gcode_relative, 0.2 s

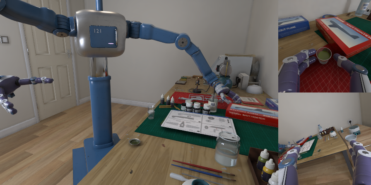R 583 -316 951, 62 77 -14, 69 -62 -37, 126, tips 0 -75 146, 12 74 147, -12 74 147. L 531 704 771, 84 7 -53, 9 -100 0, 45, tips 0 32 146, 12 -31 147, -12 -30 147. Camera 1170 -185 1086, -89 37 -26, 38 93 0

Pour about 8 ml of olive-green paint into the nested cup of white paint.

T2 G91 G1 X0.0 Y0.0 Z0.0 A0.0 B0.0 C0.0 S41.1
T2 M100 (thumb) 0.0 0.2 0.2
T2 M100 (index) 0.0 1.8 0.0
T2 M100 (middle) 0.0 0.2 0.5
